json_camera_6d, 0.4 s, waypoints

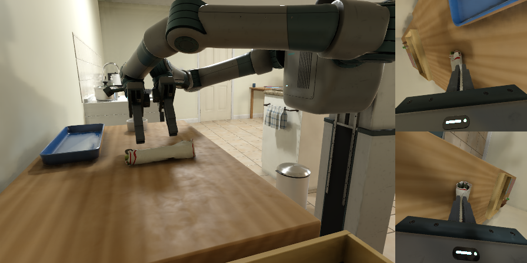R -75 -2 720, 22 85 -47, 21 -51 -83, 7. L -171 20 697, 22 86 -47, -21 51 84, 8. Base. Camera 235, -2 -97 -24
{"right": {"position": [-0.075, -0.002, 0.720], "rotation": [0.954, -0.087, 0.288, 0.205, -0.512, -0.834], "gripper": 0.007}, "left": {"position": [-0.171, 0.020, 0.697], "rotation": [-0.953, 0.090, -0.289, -0.206, 0.509, 0.836], "gripper": 0.008}, "base": [0.000, 0.000, 0.000]}

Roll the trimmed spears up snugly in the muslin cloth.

{"right": {"position": [-0.076, -0.005, 0.722], "rotation": [0.954, -0.089, 0.288, 0.213, -0.476, -0.853], "gripper": 0.009}, "left": {"position": [-0.175, 0.006, 0.691], "rotation": [-0.953, 0.089, -0.289, -0.229, 0.410, 0.883], "gripper": 0.016}, "base": [0.000, 0.000, 0.000]}
